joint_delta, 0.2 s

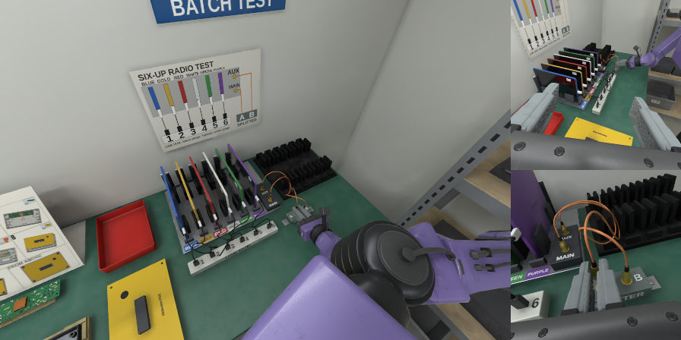R joints 101 129 16 128 124 -51 -40, 311 -450 868, 88 -32 -35, -34 -94 0, 11. L joints 149 108 41 127 -14 -76 128, 383 217 1186, 13 -95 -29, -98 -8 -18, 94. Torso joints 818. Base. Head -42 47. Camera 109 -54 1534, 51 -46 -73, -67 -74 0

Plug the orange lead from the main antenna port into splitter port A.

R511498484485478498517489 B500500500
